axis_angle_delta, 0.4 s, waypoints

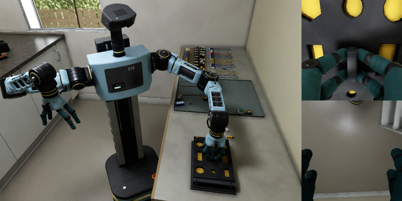R 329 -334 319, 0 0 -100, 57 82 0, 112, tips 19 -66 131, 19 66 131, -19 66 131, -19 -66 131. L 558 271 76, 0 -1 -100, 51 86 0, 7, tips 18 12 130, 19 -11 131, -19 -11 130, -19 12 130. Base. Camera 1100 -206 881, -77 27 -58, 36 93 -5

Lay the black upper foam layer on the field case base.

right position: 0.0 0.0 0.0; thumb: 0.0 0.0 0.0; index: 0.0 0.0 0.0; middle: 0.0 0.0 0.0; ring: 0.0 0.0 0.0
left position: 0.0 0.0 -0.1; gripper: 1.1; thumb: 0.0 0.3 0.0; index: 0.0 -0.3 0.0; middle: 0.0 -0.3 0.0; ring: 0.0 0.3 0.0
base: 0.0 0.0 0.0
